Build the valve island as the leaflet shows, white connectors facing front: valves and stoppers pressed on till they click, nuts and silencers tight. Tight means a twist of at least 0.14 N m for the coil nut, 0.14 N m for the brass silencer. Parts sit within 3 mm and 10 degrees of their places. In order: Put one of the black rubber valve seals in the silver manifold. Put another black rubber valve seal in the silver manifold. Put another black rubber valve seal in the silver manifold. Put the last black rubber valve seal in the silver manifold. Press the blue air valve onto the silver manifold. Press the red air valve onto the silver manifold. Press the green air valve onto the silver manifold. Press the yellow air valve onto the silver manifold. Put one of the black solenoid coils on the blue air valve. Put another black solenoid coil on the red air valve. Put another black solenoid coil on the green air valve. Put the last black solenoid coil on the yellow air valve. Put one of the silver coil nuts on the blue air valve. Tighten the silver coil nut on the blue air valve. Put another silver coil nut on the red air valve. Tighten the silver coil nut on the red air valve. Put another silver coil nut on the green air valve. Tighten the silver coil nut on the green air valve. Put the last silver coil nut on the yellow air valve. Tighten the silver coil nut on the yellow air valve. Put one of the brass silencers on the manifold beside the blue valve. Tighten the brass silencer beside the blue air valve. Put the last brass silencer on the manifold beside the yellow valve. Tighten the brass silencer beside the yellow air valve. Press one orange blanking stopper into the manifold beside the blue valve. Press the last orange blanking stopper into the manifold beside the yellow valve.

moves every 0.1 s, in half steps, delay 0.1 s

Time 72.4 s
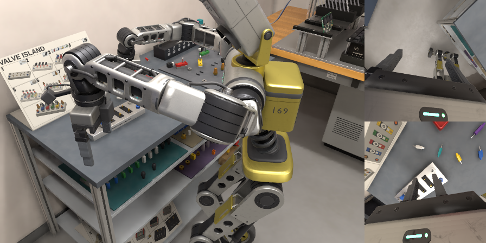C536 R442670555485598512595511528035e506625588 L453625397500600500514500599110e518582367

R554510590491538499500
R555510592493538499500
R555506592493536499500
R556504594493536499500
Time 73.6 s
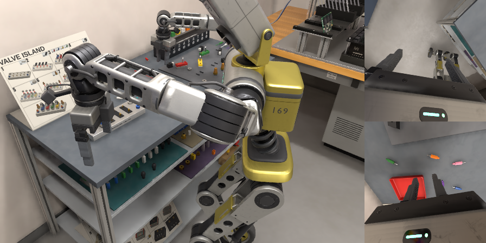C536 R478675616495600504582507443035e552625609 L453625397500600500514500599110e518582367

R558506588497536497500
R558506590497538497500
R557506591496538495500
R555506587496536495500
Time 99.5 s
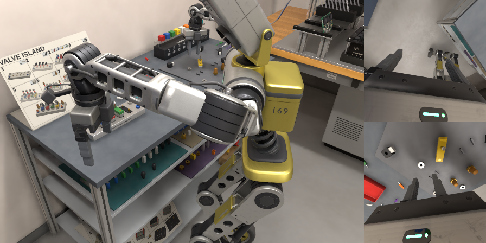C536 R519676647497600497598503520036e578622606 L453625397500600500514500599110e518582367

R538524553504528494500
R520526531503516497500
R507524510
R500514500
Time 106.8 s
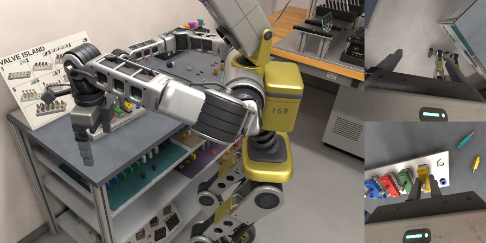C536 R441690540500600500567500574022e501632581 L453625397500600500514500599110e518582367

R500514500
R500514500
R500514500
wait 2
R501504502
R501496502
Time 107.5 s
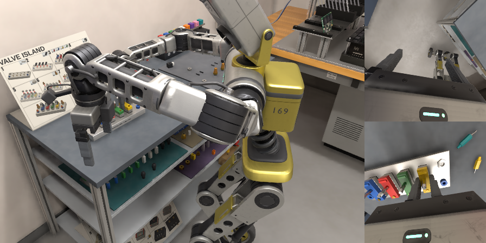C536 R441691540500600500567500574022e501632581 L453625397500600500514500599110e518582367

R501494502
hold
hold
R498494501500500500515
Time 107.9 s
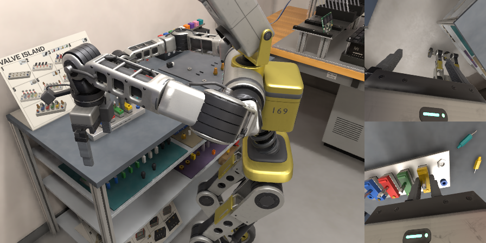C536 R441691540500600500567500574022e501632581 L453625397500600500514500599110e518582367

R499494503500500500508
hold
hold
R501500497
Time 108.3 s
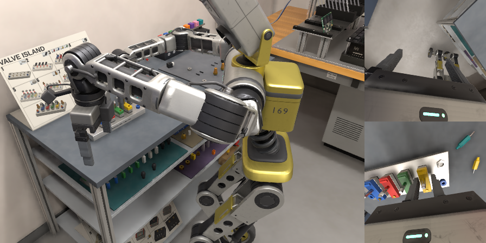C536 R441690541500600500567500574030e501632581 L453625397500600500514500599110e518582367

hold
hold
hold
R500480500
R501456502
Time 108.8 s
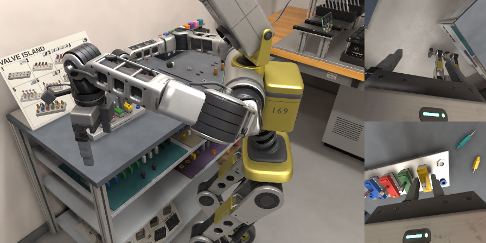C536 R441690540500600500567500574030e501632581 L453625397500600500514500599110e518582367

R502430504e500464504
R504414509500502500500e501452506
R512420534500514500500e515462520
R523444560499528498506
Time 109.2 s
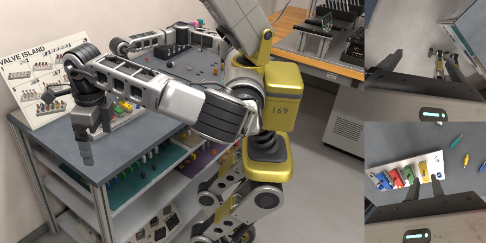C536 R442676541499600500567500574030e501625582 L453625397500600500514500599110e518582367

R530476581499538498500
R533500592500544500500
R537508597500546500500
R539508596500546500500
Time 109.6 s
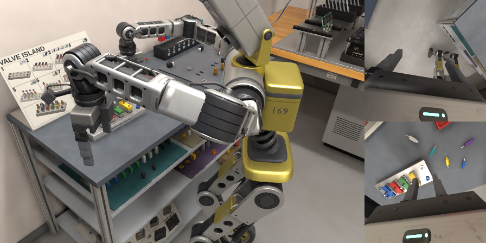C536 R448669558500600500585500553036e511622592 L453625397500600500514500599110e518582367

R539508596502546499500
R538508594502546499500
R539508596500546500500
R541508596500546500500
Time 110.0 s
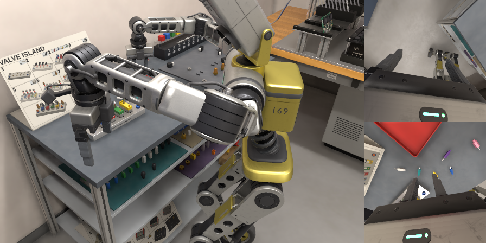C536 R457671582500600500599500515036e528624603 L453625397500600500514500599110e518582367

R539508596499546498500
R538508599499544498500
R539508601500544500500
R541508600502546499500
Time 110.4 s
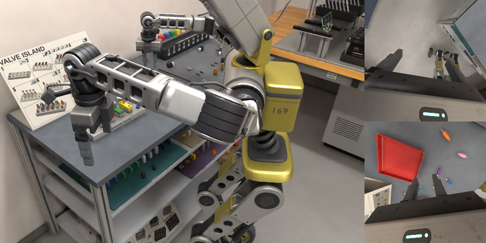C536 R465672601500600499599500485036e536624606 L453625397500600500514500599110e518582367

R542510597502546499500
R542510597500546500500
R540508598500546500500e519496505
R538508594502544499500e510494502
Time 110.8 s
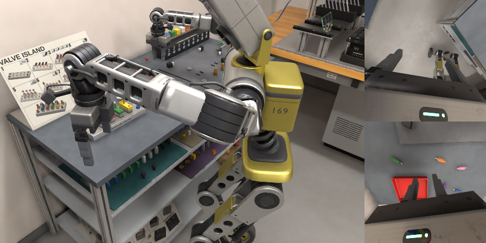C536 R475675626500600499585500447036e544624608 L453625397500600500514500599110e518582367

R537508595502546499500e500496500
R536510593500544500500
R529516577501534502500
R518524553503524501500
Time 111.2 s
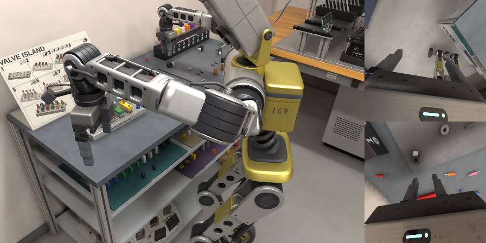C536 R483677647500600499563499422036e542624607 L453625397500600500514500599110e518582367

R507526527502512499500
R501524508
R499514498
hold
